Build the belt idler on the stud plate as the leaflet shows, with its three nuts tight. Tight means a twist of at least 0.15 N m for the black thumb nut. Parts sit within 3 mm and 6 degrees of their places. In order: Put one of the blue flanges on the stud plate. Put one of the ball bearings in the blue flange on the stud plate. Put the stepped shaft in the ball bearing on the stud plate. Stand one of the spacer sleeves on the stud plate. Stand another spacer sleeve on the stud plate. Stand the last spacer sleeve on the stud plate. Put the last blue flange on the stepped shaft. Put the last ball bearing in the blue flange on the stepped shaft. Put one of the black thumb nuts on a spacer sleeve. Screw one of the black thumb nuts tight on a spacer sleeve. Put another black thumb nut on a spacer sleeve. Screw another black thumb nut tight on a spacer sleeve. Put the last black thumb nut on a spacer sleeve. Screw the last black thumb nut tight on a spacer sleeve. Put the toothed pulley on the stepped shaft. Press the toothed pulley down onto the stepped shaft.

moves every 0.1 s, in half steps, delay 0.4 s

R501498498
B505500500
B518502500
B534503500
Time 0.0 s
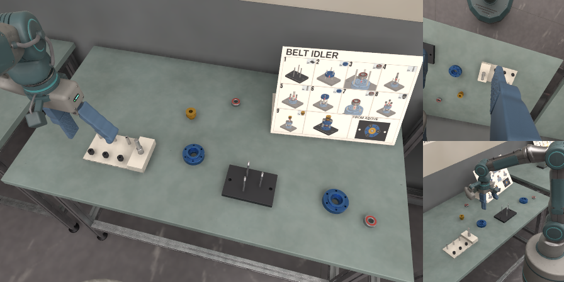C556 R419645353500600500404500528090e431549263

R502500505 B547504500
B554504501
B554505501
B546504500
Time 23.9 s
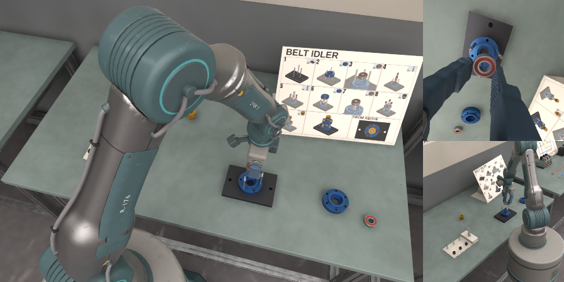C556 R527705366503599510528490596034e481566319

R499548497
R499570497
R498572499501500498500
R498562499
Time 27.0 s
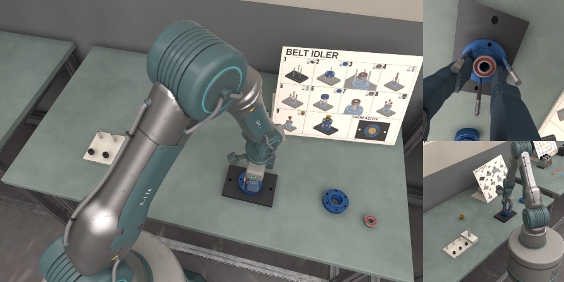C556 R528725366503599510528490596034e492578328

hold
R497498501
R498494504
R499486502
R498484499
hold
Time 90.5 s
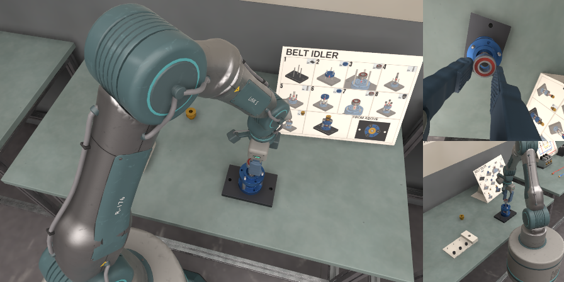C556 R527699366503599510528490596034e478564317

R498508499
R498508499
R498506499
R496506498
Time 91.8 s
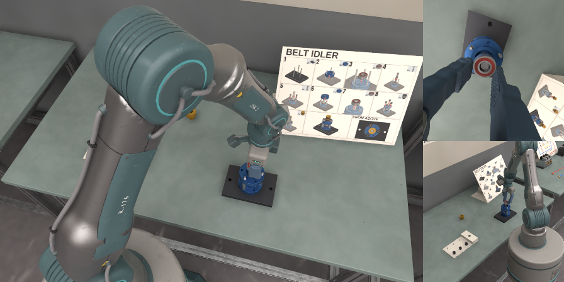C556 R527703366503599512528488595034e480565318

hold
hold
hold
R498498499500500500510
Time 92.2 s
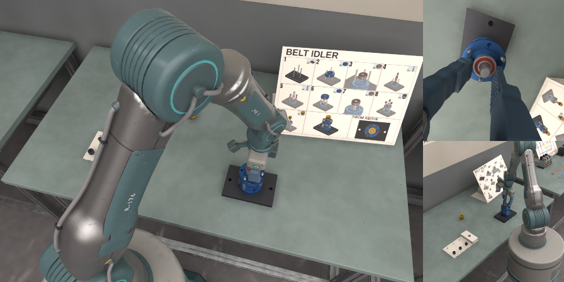C556 R527710366503599512528488595034e484568321

R498498499500500500508
hold
hold
hold
hold
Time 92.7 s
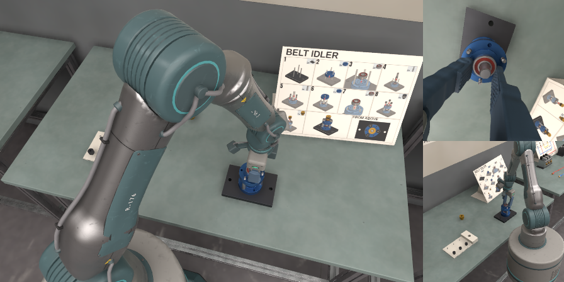C556 R527710366504599512528488595034e484568321

R499496502
R499490502
R497484501
R496486498
R496492498
hold
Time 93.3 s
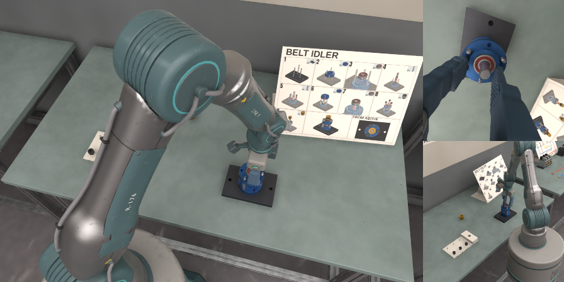C556 R527710366503599512528488595042e484569321

hold
R498468499500500500486
R491442500
R452440507498498499500
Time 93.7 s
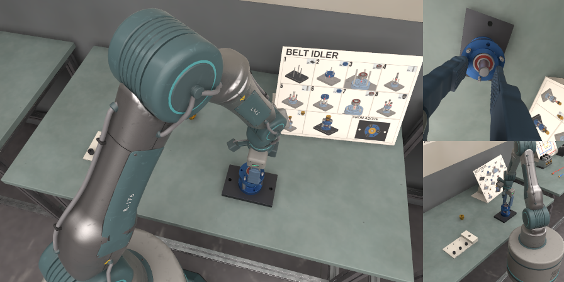C556 R527708366503599512528488595042e483568320

R406466518497496501500
R377492528496494500500
R371506530496494500500
R368516528495494502500
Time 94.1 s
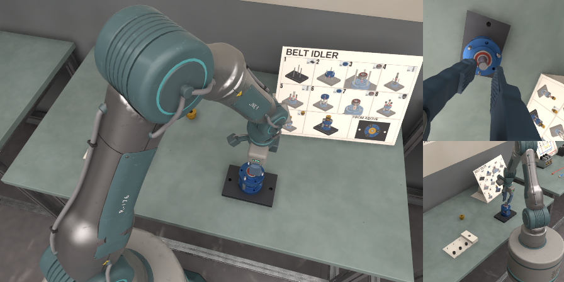C556 R526701366504599512528488595028e480565318

R368520528496496503500
R368524528496494503500
R368526528496494503500
R370526529496494503500
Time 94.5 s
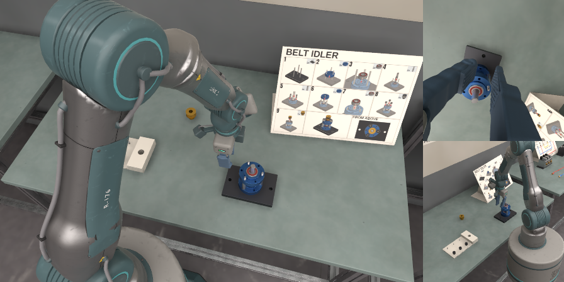C556 R503700372504600509524491597028e468560319

R368524528496496503500
R368524528496494503500
R367526530496494503500
R369528531496494503500
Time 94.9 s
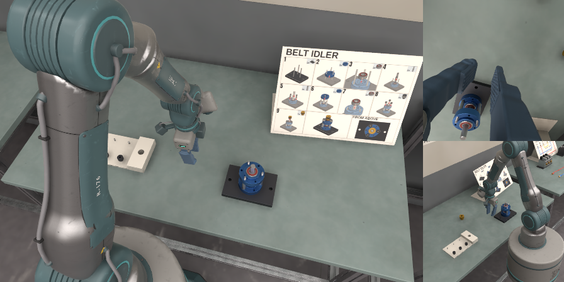C556 R476705378503600506521494598028e457560325

R370528529496496504500
R372530528497496505500
R375534527498494504500
R389540526
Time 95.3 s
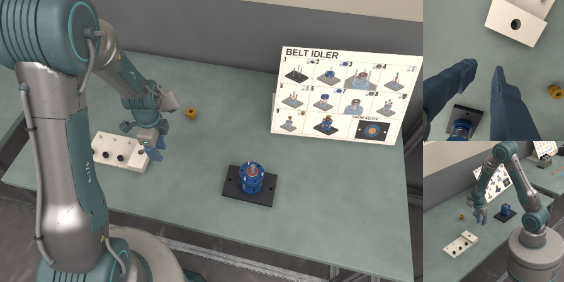C556 R450711384503600503517497599028e445563333

R410540520
R445538513
R472532506
R493520501
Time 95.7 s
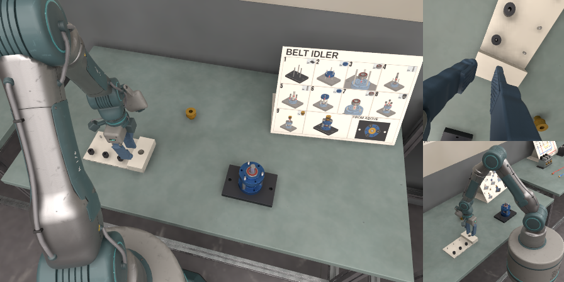C556 R424717390502600500513500599028e431569342

R498506499
hold
hold
hold
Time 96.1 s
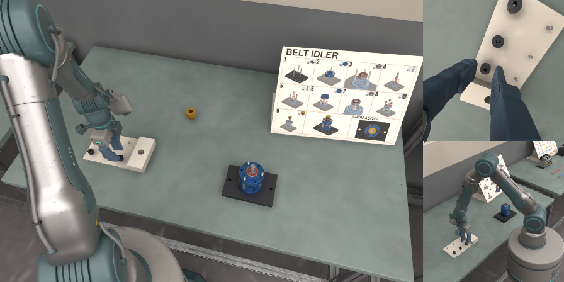C556 R414725392501600500513500599028e423576348

hold
R504498497
hold
R504498497
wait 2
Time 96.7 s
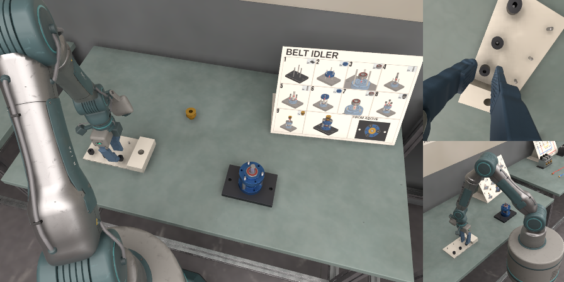C556 R414725392501600500513500599028e423576349

R503516495499500502500
R504534493
R502538492
R501526494
hold
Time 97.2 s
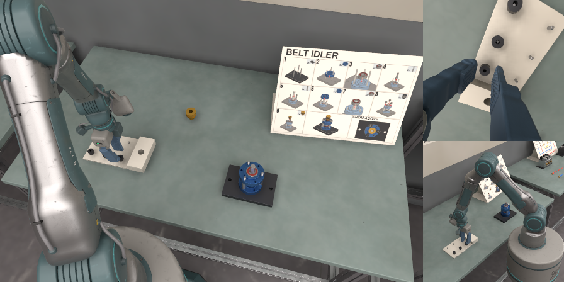C556 R414726392501600500513500599028e423576349

R502502496
hold
hold
R501498498500500500482
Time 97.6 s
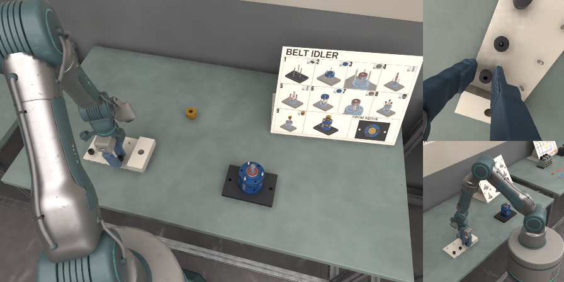C556 R414733391500600500513500599028e423581353

hold
hold
hold
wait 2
R504484497500502500500
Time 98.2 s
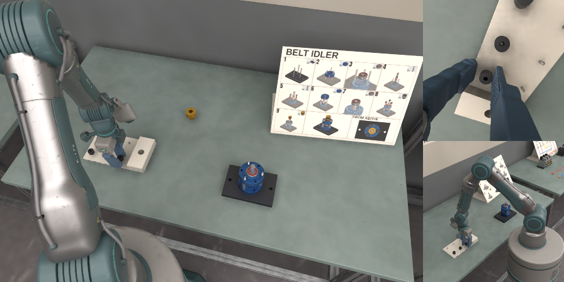C556 R414733391500600500513500599026e422581353

R509458495500504500500
R535440493500508500500
R572436484500512500500
R604444480500516500500
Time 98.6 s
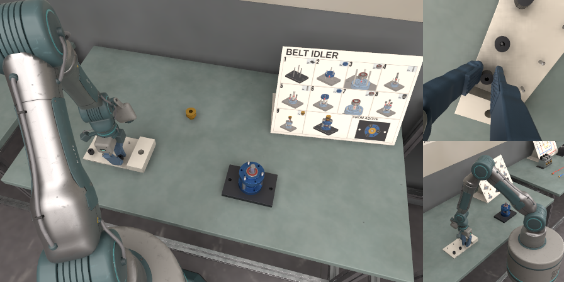C556 R414733391500600500513500599019e422581353

R619452476500520500500
R622460475499520497500
R622464475499520497500
R622466475499520497500
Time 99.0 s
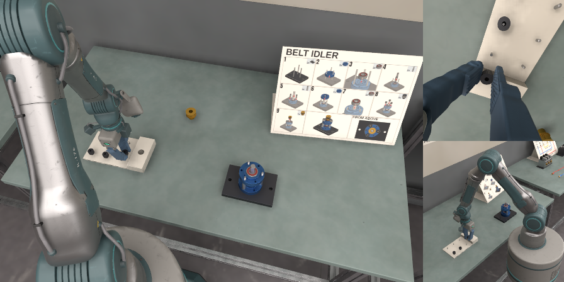C556 R424722389499600500520500598019e428574347

R623468476499520497500
R625468477499520497500
R625468477499520497500
R623468476499520497500
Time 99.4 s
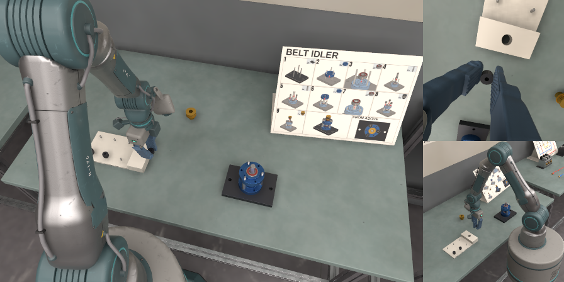C556 R448714385499600500533500594019e442567339

R623468476499520497500
R625470477501520498500
R625472477501520498500
R623476476499518497500
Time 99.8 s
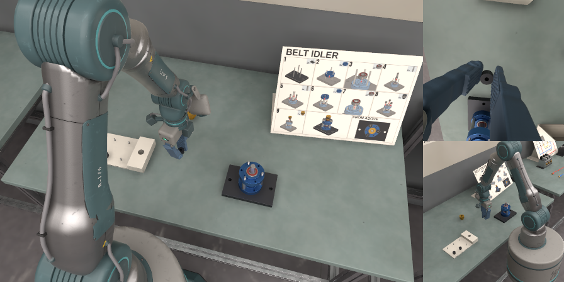C556 R473708381499600500546500589019e455564332

R623478476499518497500
R613488478499514497500
R596502481
R566516488
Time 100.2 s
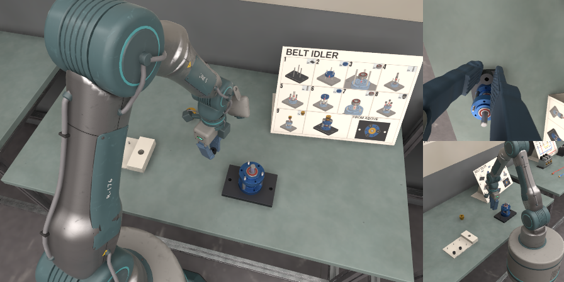C556 R498702376499600501558500581019e466563326

R533526496
R507524499
hold
R496500498
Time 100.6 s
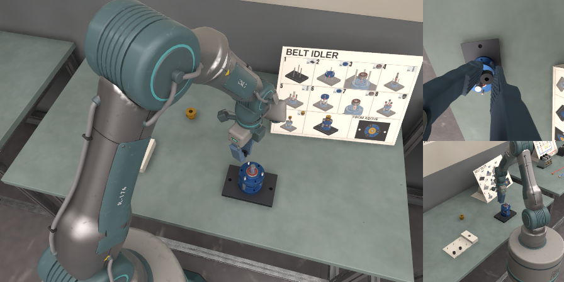C556 R520701372499600500564500576019e476566324

hold
hold
hold
hold
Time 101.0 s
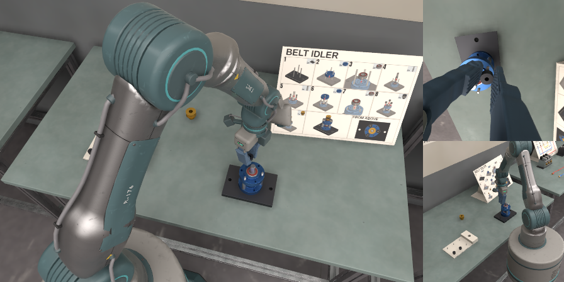C556 R522705372500600500564500577019e480569326

R496498500
R494496499
hold
R496496498
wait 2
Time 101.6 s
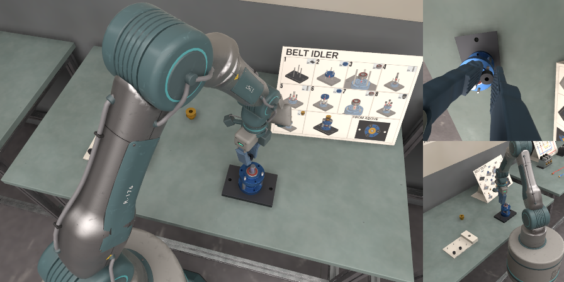C556 R522705372500600500564500577019e480569326

R498500499501500498500
R498504499503500495500
R499506497502500492500
R499508497503500490500
R498508499504500493500
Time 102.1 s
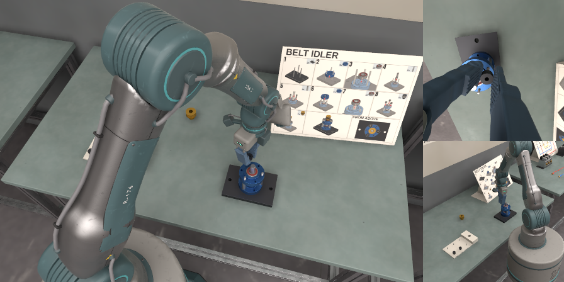C556 R522705372500600500564500577019e480569326

R496508498
R499508497501500498500
R499508497
R498506499
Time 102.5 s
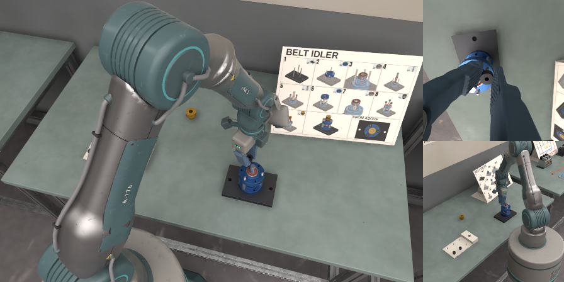C556 R522707372505600502564495576019e479569326

R496506498
R498504499
hold
R498496499
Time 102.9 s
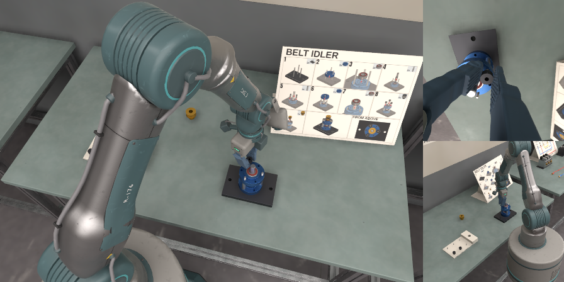C556 R522709372506600503564494576019e480569327

hold
hold
hold
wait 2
R501498498500532500500
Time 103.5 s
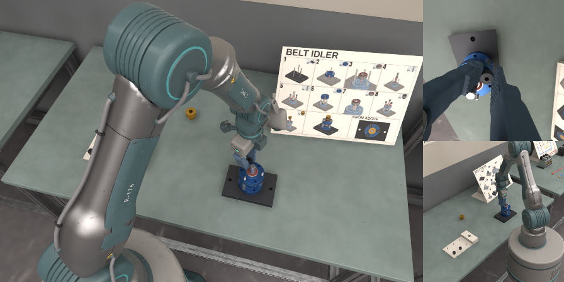C556 R522710372506600503564494576019e480570327

R504498496500564500500
R505498494498586499500
R505498494498586499500
R504498496500560500500
R501498498
R500498500501504498500
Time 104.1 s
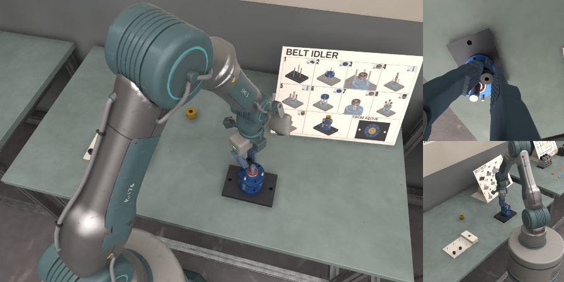C556 R523710372506600501583494555019e480570327

hold
hold
hold
R498498499500500500510
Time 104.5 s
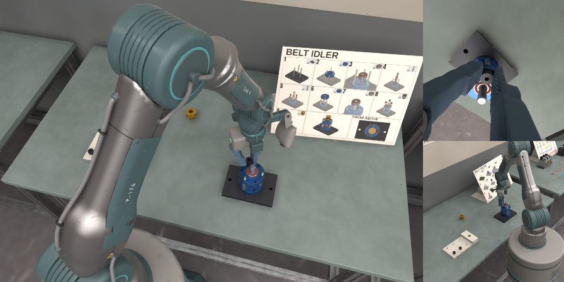C556 R524710371506600498597495524019e481571328

R496498498
hold
R497494496
R497478496
R498462499502496501500
R501468512512480508500
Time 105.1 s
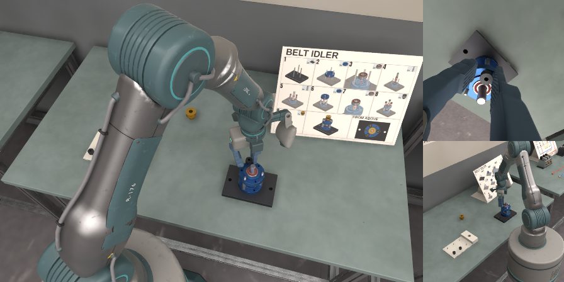C556 R524710371506600498597495524029e481571328

R505488522521462517500
R506502528527452522500
R506504528528452520500
R503504517521470512500
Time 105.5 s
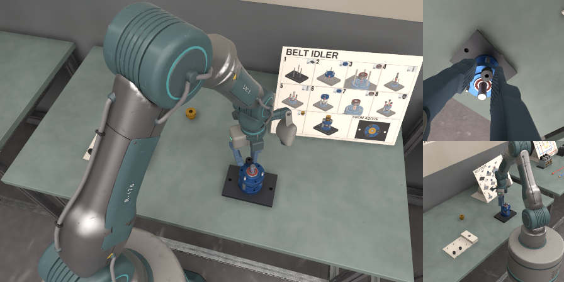C556 R524707371506600499597495525029e479569326

R496510507509488504500
R495506511
R499506520
R512506517
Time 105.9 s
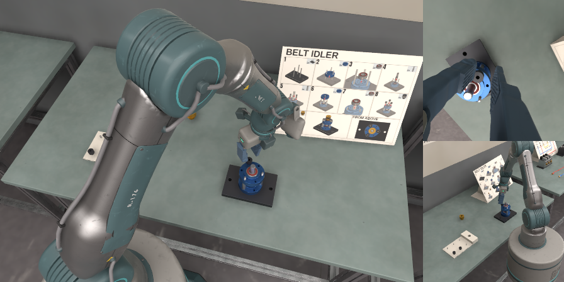C556 R525706376491599514586500551029e485571324

R522506504
R524506487
R513506473
R494506471
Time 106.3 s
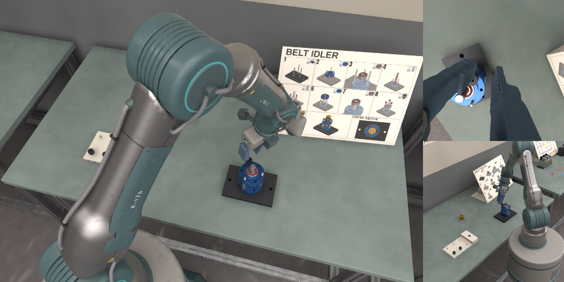C556 R525707379488598517583500556029e487572325

R478506476
R468506493
R467504508
R481506524
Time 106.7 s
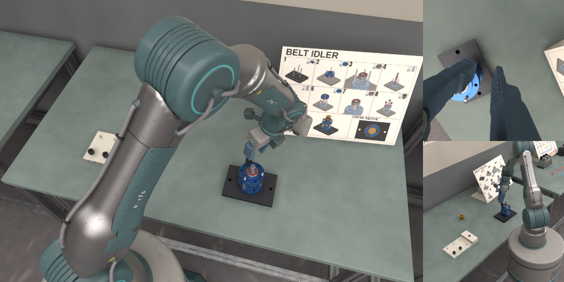C556 R529707378488598516583501556028e489573324

R499506529
R517506520
R526506506
R524504487
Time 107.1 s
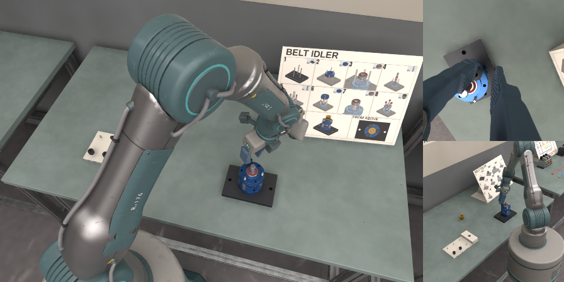C556 R525707376488598517583501556028e487572324

R513506473
R493506470
R477504475
R469504491
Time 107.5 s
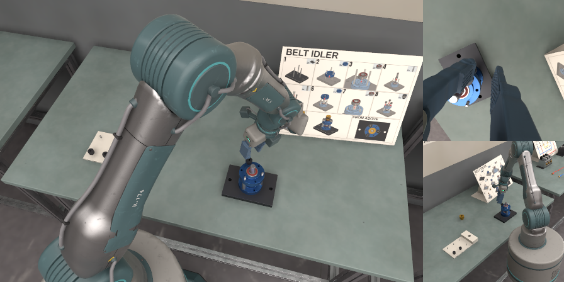C556 R527707380487598516583501556030e488574326

R469506509
R481506524
R499506529
R517506520
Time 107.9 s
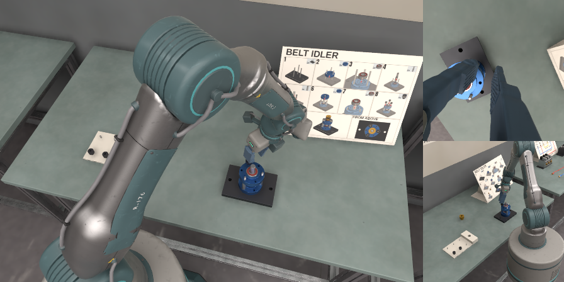C556 R528707376488598517583501556027e488572323

R526506506
R524506487
R513504473
R495504469
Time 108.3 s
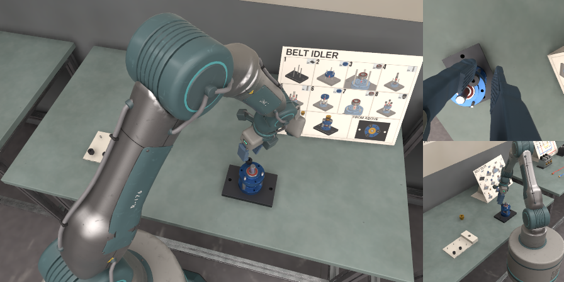C556 R525707379488598516583501556029e487573325

R478504476
R469506491
R469506509
R481506524
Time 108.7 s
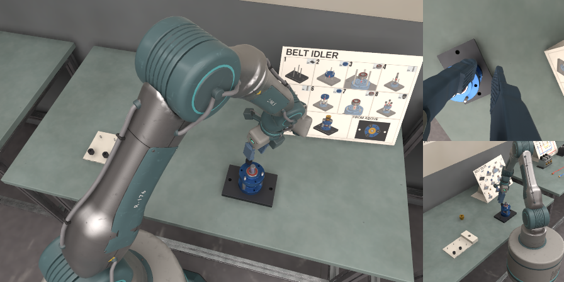C556 R529707378487598516583501556028e489574325

R499506529
R517506520
R524506505
R519504489
